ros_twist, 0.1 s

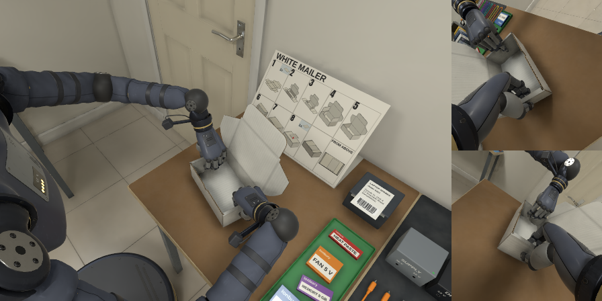R 510 -157 846, 4 25 -97, 10 96 25, 0, tips 15 36 122, 17 54 123, 6 47 64, -10 43 55, -22 42 51. L 520 49 842, 2 20 -98, 3 98 20, 4, tips 15 -35 123, 22 -53 123, 4 -54 122, -12 -54 121, -27 -56 108. Base. Camera 245 -478 1569, 37 55 -75, 84 -55 1

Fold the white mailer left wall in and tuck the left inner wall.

right_twist: {linear: {x: 0.000, y: 0.000, z: 0.000}, angular: {x: 0.00, y: 0.00, z: 0.00}}
right_gripper: {position: 0.000}
right_thumb: {thumb_x: 0.000, thumb_y: 0.000, thumb_z: 0.000}
right_index: {index_x: 0.000, index_y: 0.000, index_z: 0.000}
right_middle: {middle_x: 0.000, middle_y: 0.000, middle_z: 0.000}
right_ring: {ring_x: 0.000, ring_y: 0.000, ring_z: 0.000}
right_little: {little_x: 0.000, little_y: 0.000, little_z: 0.000}
left_twist: {linear: {x: -0.005, y: -0.003, z: -0.019}, angular: {x: 0.34, y: -0.01, z: -0.03}}
left_gripper: {position: 0.000}
left_thumb: {thumb_x: 0.000, thumb_y: 0.000, thumb_z: 0.000}
left_index: {index_x: 0.000, index_y: 0.000, index_z: 0.000}
left_middle: {middle_x: 0.000, middle_y: 0.000, middle_z: 0.000}
left_ring: {ring_x: 0.000, ring_y: 0.000, ring_z: 0.000}
left_little: {little_x: 0.000, little_y: 0.000, little_z: 0.000}
cmd_vel: {linear: {x: 0.000, y: 0.000}, angular: {z: 0.00}}
